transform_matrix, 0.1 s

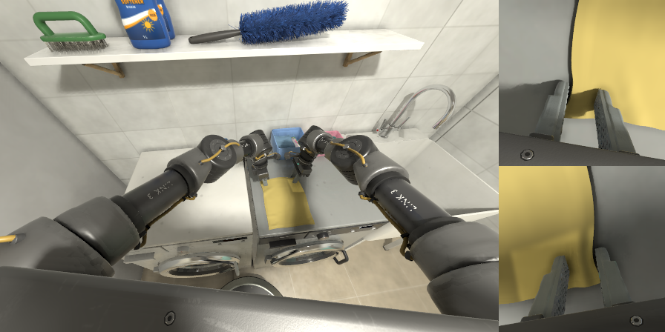R 645 -176 316, -11 19 -98, 98 21 -7, 28. L 615 -27 316, -2 -22 -98, -98 -21 7, 27. Base. Head 5 50. Camera 127 7 1007, 64 6 -77, 9 -100 0
right matrix: -0.190 0.975 -0.112 0.645 0.960 0.209 0.189 -0.176 0.207 -0.071 -0.976 0.316; gripper: 0.028
left matrix: 0.219 -0.975 -0.021 0.615 -0.953 -0.210 -0.218 -0.027 0.208 0.068 -0.976 0.316; gripper: 0.027
base: 0.000 0.000 0.000
head: 0.089 0.871

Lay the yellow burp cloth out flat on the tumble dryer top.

right matrix: -0.191 0.975 -0.112 0.643 0.959 0.209 0.190 -0.176 0.208 -0.071 -0.975 0.315; gripper: 0.025
left matrix: 0.219 -0.976 -0.021 0.613 -0.953 -0.209 -0.218 -0.028 0.208 0.068 -0.976 0.316; gripper: 0.024
